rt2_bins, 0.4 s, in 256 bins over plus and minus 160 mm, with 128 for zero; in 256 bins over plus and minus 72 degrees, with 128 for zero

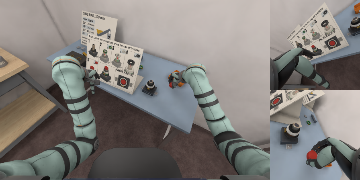R 509 -227 974, 0 0 -100, 99 14 0, 26, tips 15 18 105, 20 56 105, 3 57 105. L 432 193 1064, 0 0 -100, -100 0 0, 81, tips 13 10 103, 18 -89 104, 3 -90 105. Base. Head 0 50. Camera 90 -1 1464, 61 0 -79, 0 -100 0

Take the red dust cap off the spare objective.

0 114 89 91 128 128 128 221 128 128 128 128 128 128 128 128 128 128 128 128 128 128 128 0 128 128 128 128 128 128 128 128 128 128 128 128 128 128
